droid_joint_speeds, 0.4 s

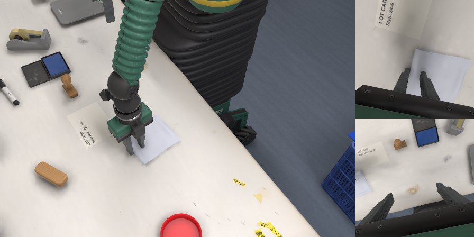R joints -23 28 22 109 -14 45 52, 373 73 248, 0 0 -100, 0 -100 0, 110. L joints 36 64 9 94 -21 23 -93, 451 416 14, 0 1 -100, -99 -16 0, 27. Torso joints 693. Camera 598 934 837, -29 -53 -80, -87 49 0

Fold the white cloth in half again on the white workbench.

[0.00, 0.00, 0.00, 0.00, 0.00, 0.00, 0.00, 0.00, 0.00, 0.00, 0.00, 0.00, 0.00, 0.00, 0.00, 0.84, 0.000]
